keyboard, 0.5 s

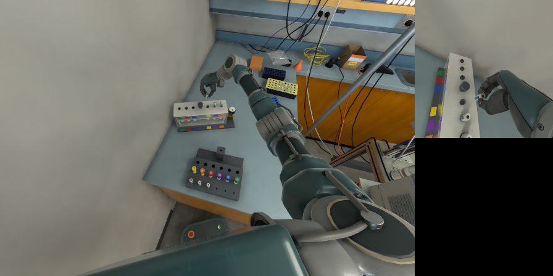R 0 549 610, -6 100 3, -90 -7 43, 6, tips 15 36 124, 24 59 125, 7 56 125, -10 43 57, -22 41 52. Base. Head -13 58. Camera 737, 0 85 53, 100 0 0

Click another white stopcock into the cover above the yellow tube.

> d1 w2 x6 thumb 1 -1 0 middle -1 0 1 ring 0 -1 2 little 1 -1 1
